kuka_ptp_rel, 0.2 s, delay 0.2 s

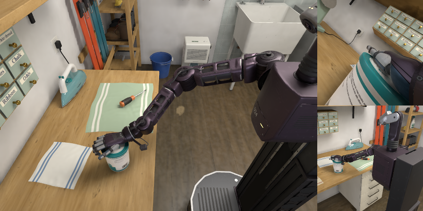R joints 71 17 -101 66 -15 -28 107, 679 39 91, 51 27 -82, 76 30 57, 0, tips 55 80 67, 19 68 88, 4 71 93, -11 66 89, -26 58 77. Torso joints 680. Camera 453 463 786, 2 -72 -69, -100 -3 0

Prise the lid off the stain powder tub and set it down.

PTP_REL {A1 -1.18, A2 0.43, A3 1.68, A4 0.16, A5 -5.54, A6 2.52, A7 1.86}
